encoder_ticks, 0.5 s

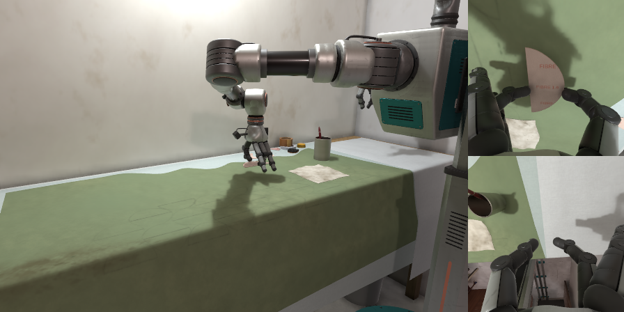R joints 114 55 -109 109 -77 86 -39, 469 -269 238, 0 0 -100, 0 -100 0, 23, tips 0 -22 145, 23 103 129, 0 19 147, -23 103 129. L joints 94 59 -115 103 -92 70 43, 483 325 49, -1 0 -100, 100 -2 -1, 46, tips 0 33 129, 23 -94 136, 0 -31 131, -23 -89 140. Torso joints 676. Base. Camera -470 1015 382, 82 -52 -25, -53 -85 1
3347,2675,804,3293,1173,3030,1609,23,0,-22,145,23,103,129,0,19,147,-23,103,129,3122,2714,745,3223,996,2842,2540,46,0,33,129,23,-94,136,0,-31,131,-23,-89,140,676,0,0,2048

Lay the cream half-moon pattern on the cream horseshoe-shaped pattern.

3358,2674,797,3292,1180,3029,1607,23,0,-21,144,23,103,129,0,20,146,-23,103,129,3112,2519,775,3016,1093,2873,2509,31,0,30,128,23,-94,137,0,-26,129,-23,-93,137,672,0,0,2048
